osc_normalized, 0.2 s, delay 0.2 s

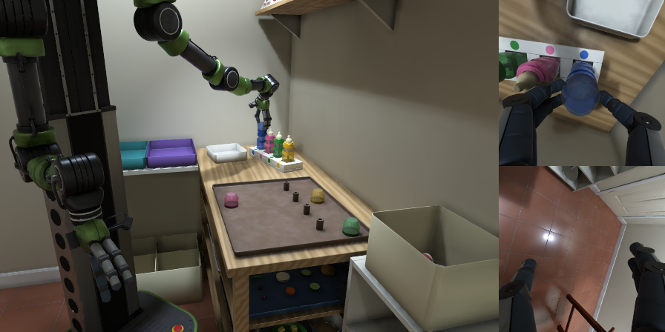R 471 -319 907, 66 -17 -73, 71 -18 68, 126, tips 0 -75 146, 12 74 147, -12 74 147. L 84 914 967, 2 0 -100, -89 46 -1, 44, tips 0 30 145, 12 -31 147, -12 -30 147. Base. Camera 994 -642 1350, -51 80 -32, 84 54 0

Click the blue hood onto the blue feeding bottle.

[0.000, 0.000, 0.000, 0.000, 0.000, 0.000, -1.00, 0.000, 0.000, 0.000, 0.000, 0.000, 0.000, 0.000, 0.000, 0.000, -0.001, -0.001, -0.003, 0.001, 0.004, -0.002, 0.54, 0.000, 0.000, 0.000, 0.000, 0.000, 0.000, 0.000, 0.000, 0.000, 0.000, 0.000, 0.000]
